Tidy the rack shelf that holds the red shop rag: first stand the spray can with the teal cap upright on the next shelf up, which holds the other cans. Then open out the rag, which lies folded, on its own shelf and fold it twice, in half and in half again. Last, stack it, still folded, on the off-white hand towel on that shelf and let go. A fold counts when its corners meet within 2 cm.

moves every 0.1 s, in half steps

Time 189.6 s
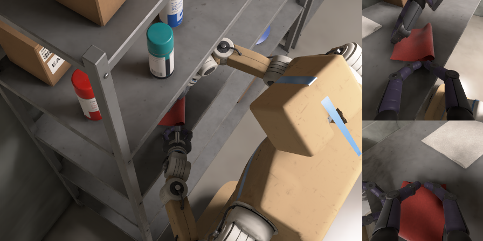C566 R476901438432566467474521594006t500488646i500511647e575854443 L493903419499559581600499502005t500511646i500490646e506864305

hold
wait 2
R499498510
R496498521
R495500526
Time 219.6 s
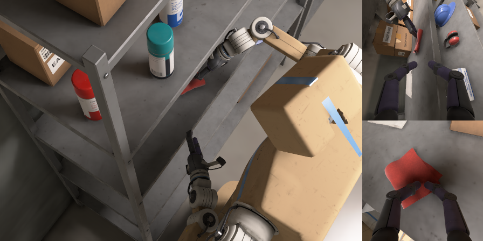C566 R509902471437577496518521596006t500488646i500511647e603857453 L507893407489531595537590475022t500520646i500481647e490856292

R522502471500532500500
R522502471500532500500
R516502477500526500500
R511502486
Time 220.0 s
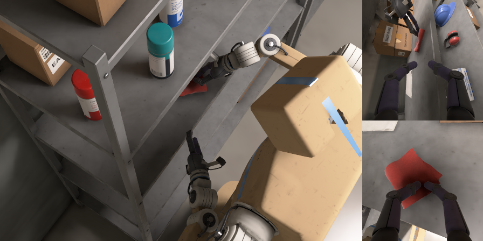C566 R512902467437577509539520590006t500488646i500511647e609862443 L507893407489531595537590475022t500520646i500481647e490856292

R504502493499504499500
hold
hold
R509474503503488506500
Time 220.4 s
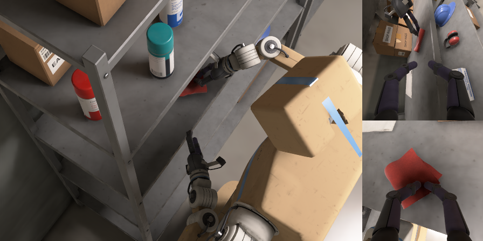C566 R512903466437577510540521589005t500488646i500511646e609862443 L507893407489531595537590475022t500520646i500481647e490856292

R517454505503474511500
R523460505503468514500i500501500
R528480502503466514500i500498499
R530492498503466514500i500497499
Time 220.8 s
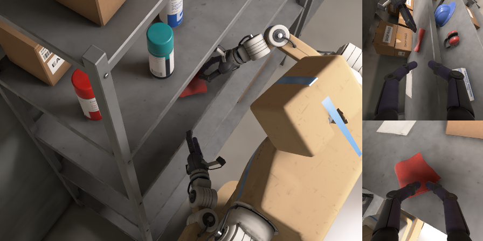C566 R517896467430571498518520596008t500488646i500513647e615859448 L507893407489531595537590475022t500520646i500481647e490856292

R528496496503466514500
R527500498505466513500
R527500498505466513500
R528500499503466514500
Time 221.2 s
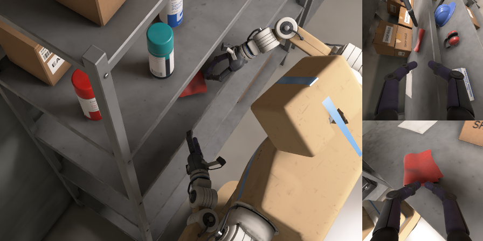C566 R522896467426565482491517598006t500488646i500511647e620856453 L507893407489531594537590475022t500520646i500481647e490856292

R527500498503468514500
R524502498505468513500
R520506497503466511500e494474538
R511518494503468511500e484472543
